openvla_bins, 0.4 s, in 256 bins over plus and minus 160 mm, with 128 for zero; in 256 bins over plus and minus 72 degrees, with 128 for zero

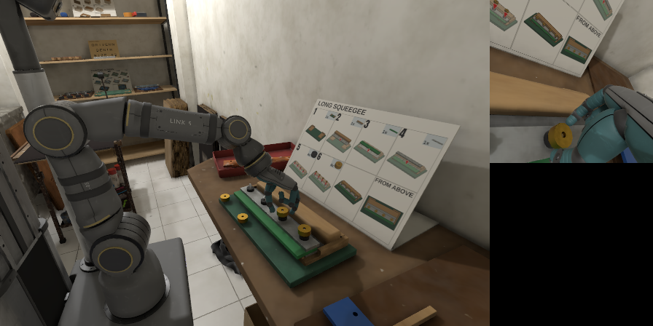R 90 109 610, 5 92 39, 96 6 -27, 21, tips 10 16 104, 13 62 105, 6 37 55. Base. Camera 1280, -5 -91 -40

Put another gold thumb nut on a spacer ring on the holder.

109 119 133 126 75 105 81 128 129 129 128 128 128 128 128 131 128 128 128
